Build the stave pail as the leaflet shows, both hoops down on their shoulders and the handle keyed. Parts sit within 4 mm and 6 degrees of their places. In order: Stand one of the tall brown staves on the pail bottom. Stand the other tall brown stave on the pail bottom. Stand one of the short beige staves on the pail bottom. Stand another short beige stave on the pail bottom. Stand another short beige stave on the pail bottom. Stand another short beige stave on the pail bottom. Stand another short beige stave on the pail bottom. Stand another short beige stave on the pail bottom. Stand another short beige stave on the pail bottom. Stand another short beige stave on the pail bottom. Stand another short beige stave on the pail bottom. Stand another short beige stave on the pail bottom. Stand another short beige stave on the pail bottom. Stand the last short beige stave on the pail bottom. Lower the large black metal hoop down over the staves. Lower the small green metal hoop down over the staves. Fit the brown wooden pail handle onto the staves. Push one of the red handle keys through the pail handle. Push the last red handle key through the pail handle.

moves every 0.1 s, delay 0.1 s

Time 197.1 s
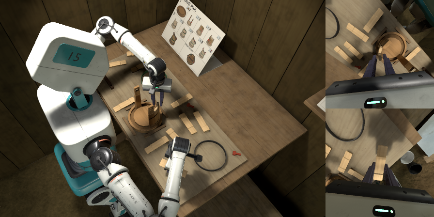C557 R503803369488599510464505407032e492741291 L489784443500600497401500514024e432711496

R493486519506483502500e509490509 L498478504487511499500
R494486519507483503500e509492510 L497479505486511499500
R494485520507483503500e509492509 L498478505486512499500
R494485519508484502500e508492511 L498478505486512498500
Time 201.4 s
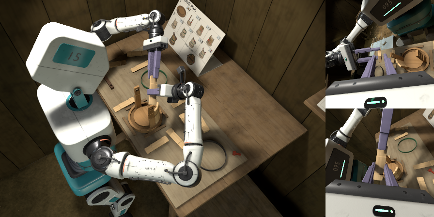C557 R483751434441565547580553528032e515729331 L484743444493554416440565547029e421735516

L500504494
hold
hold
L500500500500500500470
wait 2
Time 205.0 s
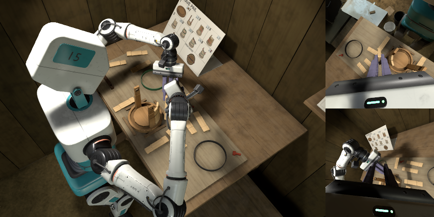C557 R511721422508553585547573450030e498724301 L500766434497592461402504517010e436715493

R504497499 L500517521512486504500e496489497
R501500499500501500500 L499517521512486503500
R500500500 L499516521512485503500
L498515522511485502500
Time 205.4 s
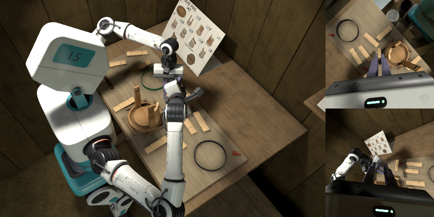C557 R512719421512551585544574449030e498724300 L501774444498598478400497495010e435711492

L498514523511486501500
L496514521511486501500
L491515514510488501500
L486516507508490500500
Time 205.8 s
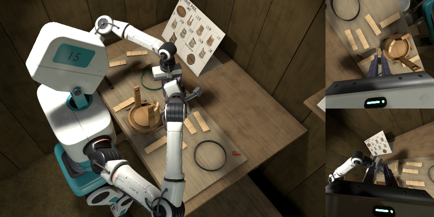C557 R512719421512551585544574449030e498724300 L499780453500600495404498472010e433708492

L483517500
L483515495501499500500
L485513494
L488510495e497498502
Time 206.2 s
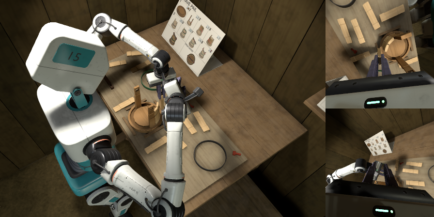C557 R512719421512551585544574449030e498724300 L492787453500600500406500466010e430707495

L493506497e498497500
L497503499
hold
L499500500
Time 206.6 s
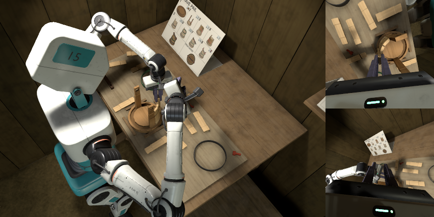C557 R512719421512551585544574449030e498724300 L489790452500600500406500466010e430706495

hold
hold
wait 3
L499503498501500500500
L499505497502500501500
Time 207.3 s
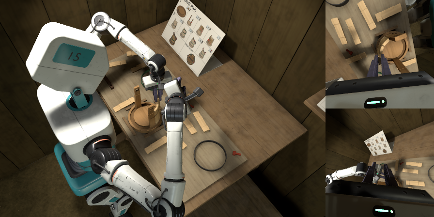C557 R512719421512551585544574449030e498724300 L489790452500600500406500466010e430706494

L499506497
L499505499
L499505500
L499506500
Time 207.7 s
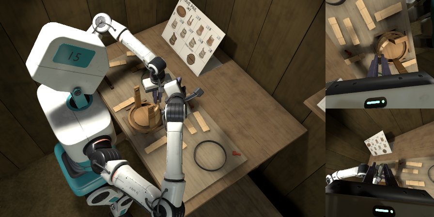C557 R512719421512551585544574449030e498724300 L488792451499600502406500466010e431707494

L500507500
L500508500
L500506500
L500503500
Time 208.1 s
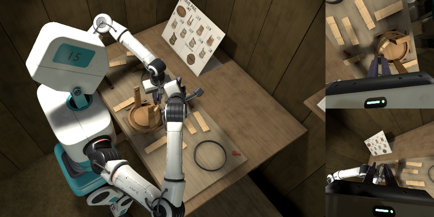C557 R512719421512551585544574449030e498724300 L488796451499600502406500466010e432708494

hold
hold
L501502500500500500514
hold
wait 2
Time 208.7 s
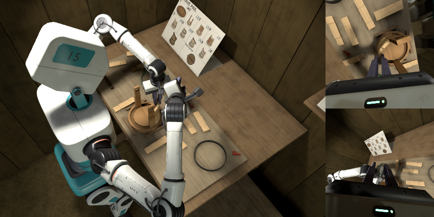C557 R512719421512551585544574449030e498724300 L488796451499600502406500466024e432708494

hold
hold
hold
hold
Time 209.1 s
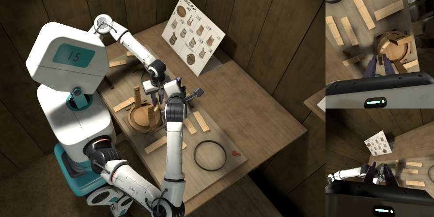C557 R512719421512551585544574449030e498724300 L489796451499600502406500466024e432708494

L500498500
L500493500
L500488500
L499482500
R500501501 L499479501
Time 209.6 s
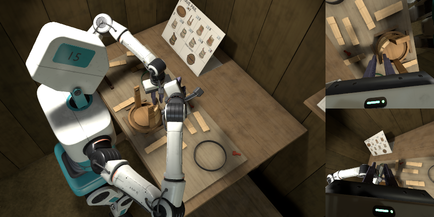C557 R512719421512551585544574449030e498724300 L488792451499600502406500466024e431706494

R497505505501501502500 L499480505498504502500
R494511511502501503500 L499485510497509503514
R490518520502501504500 L498494519496513505500
R485524527503501505500 L497501526495516506500
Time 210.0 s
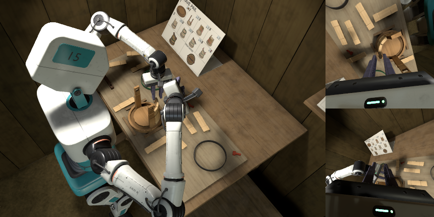C557 R511723425512550586541576450030e499724302 L488785454496600499403496475028e429707497

R483526531503501505500 L494505528494517506500
R483527531503501505500 L492506528493516505500
R484527530503501505500 L490508527493516505500e494513514
R484527529503501505500e509492519 L488509526493517505500
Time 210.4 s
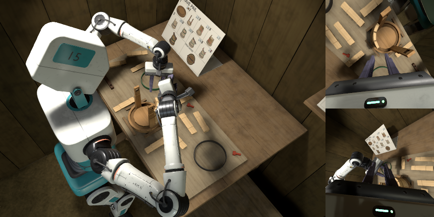C557 R503735438509547588534581453030e503723308 L485787466486599491401486501038e426714504

R484527529503501505500e510491522 L485511523493516505500
R484525528503501505500 L482512520493516504500
R487520522502501504500 L479514516492516504500
R491512514502501503500 L476515510492516504500
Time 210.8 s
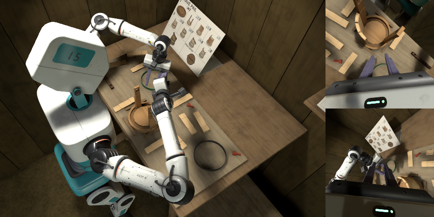C557 R497746451507544589527586456030e508720318 L478792476476596485406481527038e423721511

R497506506 L475516505491516503500
L474516500491515503500
R500500500 L473516497491515503500
L473515494490515503500
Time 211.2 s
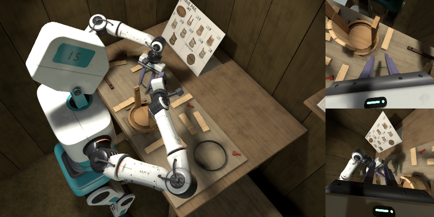C557 R495748454507543590525587457030e509721320 L467799478467592479416482552038e418728516

L474515491489515503500
L474514489489514502500e494512506
L475514487489514502500e492511506
R500499500 L476513487489514502500e494513505
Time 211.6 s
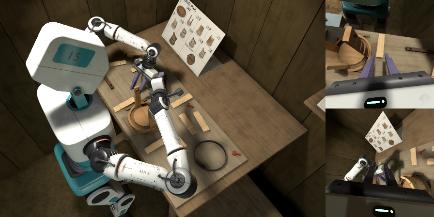C557 R495748454507543590525587457030e509721320 L455806474458587473431489572038e414734520

L480511489490511502500
L485508491492508501500
L490505494495505500500
L495503497497503500500
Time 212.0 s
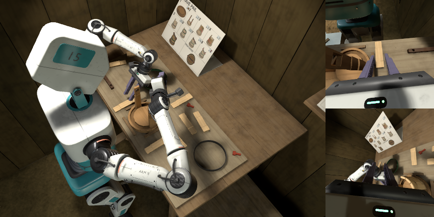C557 R495748454507543590525587457030e509721320 L447810469452582468444499583038e412738521

hold
L500500499
hold
hold
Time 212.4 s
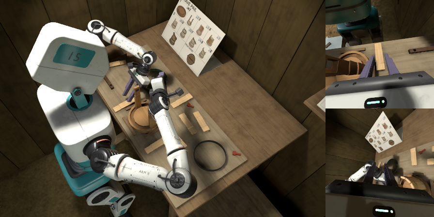C557 R495748454507543590525587457030e509721320 L446811469451581468445500584038e412739521

hold
L501507501
L501515501
L500519500
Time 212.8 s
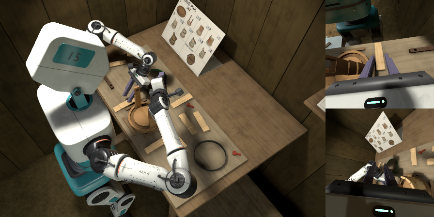C557 R495748454507543590525587457030e509721320 L446814469451581468445500583038e413740521

L500518499
L500514500
L500510500
L499506500
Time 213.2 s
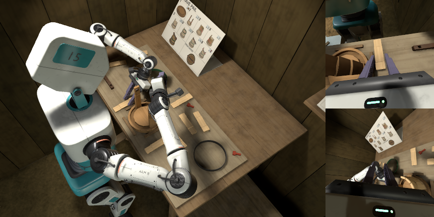C557 R495748454507543590525587457030e509721320 L446819469451581467445501584038e414743521

L499506500501500500462
hold
hold
hold
hold
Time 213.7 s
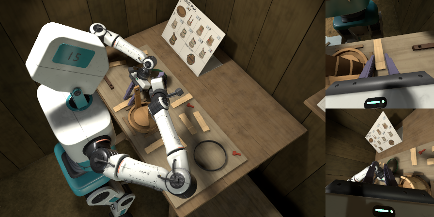C557 R495748453507543590525587457030e509721320 L447819468452581467445502584033e414744521

hold
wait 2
L498501503
L498495503
L498488502e499488500
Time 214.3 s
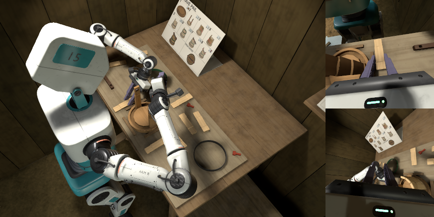C557 R495748454507543590525587457030e509721320 L446819469451581468445500584032e414743521

L500481500500499500500e499488500
L502477504498496500500e490490504
L504475511496491499500
L508474521495487498500
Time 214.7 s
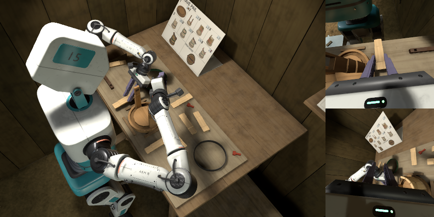C557 R495748454507543590525587457030e509721320 L447809471454581462439503579032e409738523

L512472527494486497500
L514471529493485498500
L517470528492485498500
L519469525492485498500
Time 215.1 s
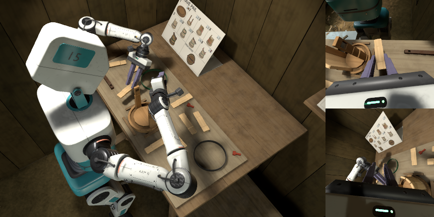C557 R495748454507543590525587457030e509721320 L454796483468577445423513563032e400737526

L522468522493485499500
L525467518492485499500e503492498
L529467513491486499500
L533467507491486499500
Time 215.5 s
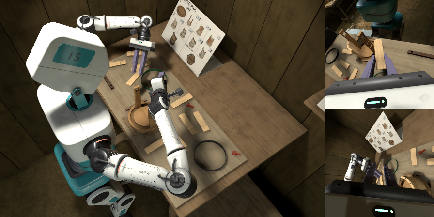C557 R495748454507543590525587457030e509720320 L465781492484569430411521541032e402734525

L535469500491486500500
L537471493491486500500
L539473487490486500500
L539476482489486500500
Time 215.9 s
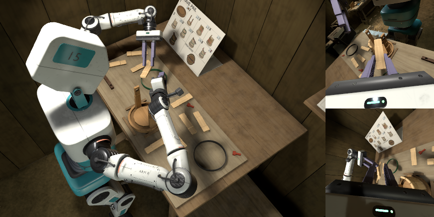C557 R495748454507543590525587457030e509720320 L481768489500558419405525518032e410734522

L537479479490486500500
L531483480491488500500
L523488484492491500500e502500499
L514493490495495500500
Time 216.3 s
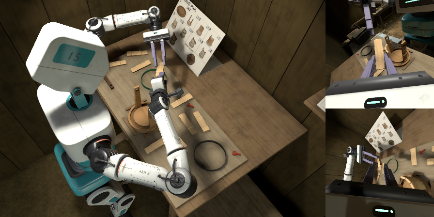C557 R495748454507543590525587457030e509720320 L495760480514547413403525498032e413735521

L507496494498497500500
hold
L500500500
hold
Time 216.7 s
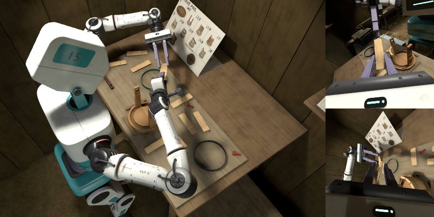C557 R495748454507543590525587457030e509720320 L497759479517545412403525495032e413735521

hold
hold
R501505504501500501500
R502510509502499501500
R502511514
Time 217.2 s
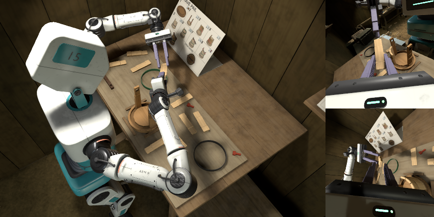C557 R495750455506542591525587458030e510722322 L497759479516545412403525495032e413735521

R501509516e506499517
R500508517 L500500500
R501507516
R501506513
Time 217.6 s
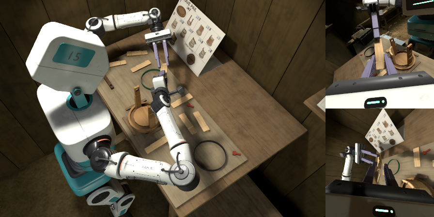C557 R496754462505542591525588458030e513722330 L497759479516545412403525495032e413735521

R501504509
hold
hold
R500500500
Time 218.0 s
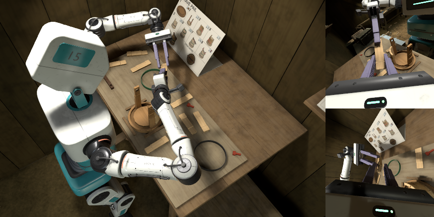C557 R496755465506541591525588459030e514723332 L497759479516545412403525495032e413735521

R500500500500500500470
hold
hold
hold
hold
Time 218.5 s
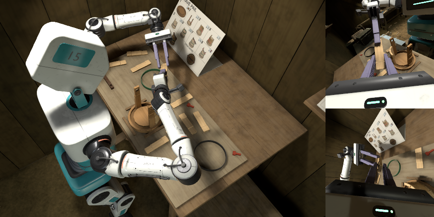C557 R496755465506542591525588458011e514723332 L497759479517545412403525495032e413735521

hold
L500500500499500500516
hold
hold
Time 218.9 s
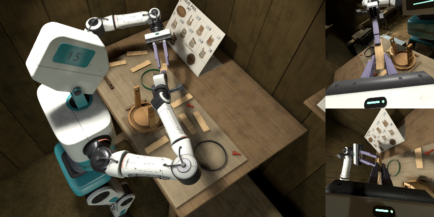C557 R496755465506542591525587458010e514723332 L497759479517545412403525494040e412735521

hold
hold
hold
L499498504
L498495510
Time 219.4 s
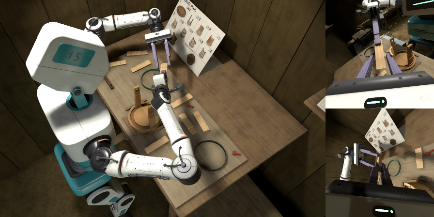C557 R496755465506541591525588459010e514723332 L497759479517545412403525494048e413735521

L497495515503501499500
L497499520507503497500
R498502500497500500500 L499507519511504495500
R496505501493501501500 L502518513514505494500
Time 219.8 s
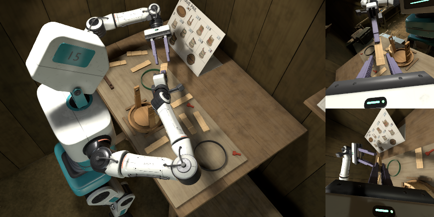C557 R496755465506542591525587458010e514722333 L496758486516550415404529499048e415733519

R492509504488501502500 L503525509516507494496
R488513506484501502500e493472527 L503528508516507494500
R485515506482501502500e491472533 L503527508516507494500
R483516506482501502500e491477535 L502527508516508495506
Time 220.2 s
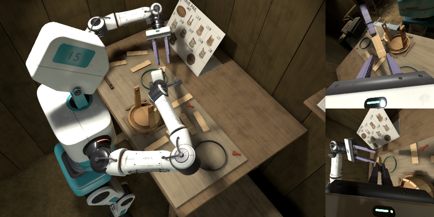C557 R492760467505559580521578441010e512712344 L497769491514567427408536516044e416732518

R483515506483501501500 L502526507516509496500
R484516505483501501500 L503526507516509496500
R484515505482501502500 L502527508515509496500
R484514506482501502500 L501527507515509496500
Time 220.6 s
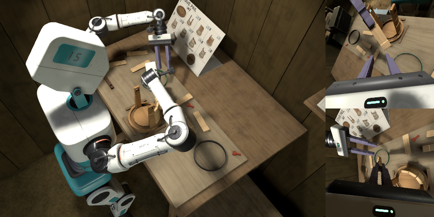C557 R485767470504579561518559422010e507705361 L498781494510582444415536537044e418731517

R484514506483501502500 L501526507515509497500e502495498
R484515505483501501500 L501525507515510498500e504494496
R484514504483501501500 L502525506515511498500
R484514504483501501500 L501526507515511499500
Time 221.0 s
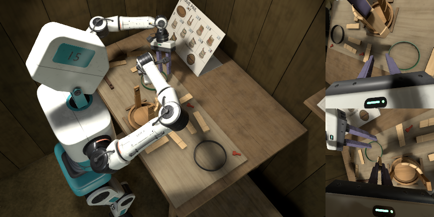C557 R478773472502593537516536408010e501704379 L499793497506592462424529558044e420729515

R484513504482502501500 L501526508515510499500
R484513505482502501500 L501525507515511500500
R486514500485501501500 L501524507514511501500
R491516492488501501500 L501525506514511501500
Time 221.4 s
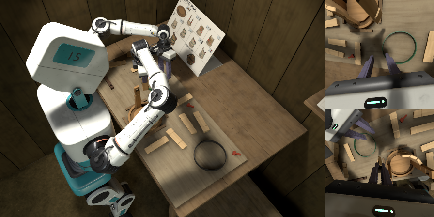C557 R470779474500600510513510401010e491708397 L499804500503599483435514575044e423730513

R497516485492501500500 L501521505513510501500
R500516482 L501514504509507501500
R502514482499500500500 L500508503505504501500
R502512486
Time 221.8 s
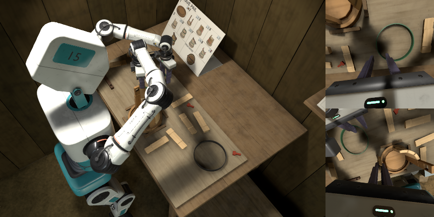C557 R469787467500600500512500401010e493709396 L500812503500600499446501584044e426730511

R502508490 L500501500
R501504495
R500502498
R500501499
